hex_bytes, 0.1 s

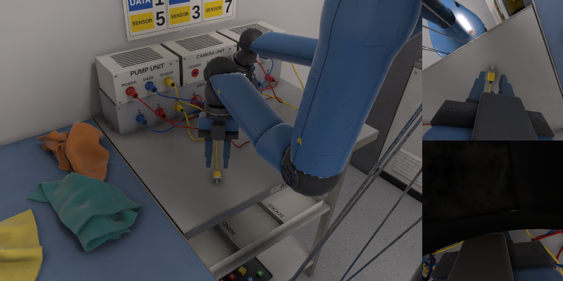R 73 578 1084, -24 91 34, 82 0 57, 18. L 26 566 686, -1 98 -21, -100 0 8, 32. Base. Camera 629, 1 59 81, 100 -2 0

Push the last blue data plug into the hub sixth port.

800800800800800800B0E800800800800800800A8C7FB801800
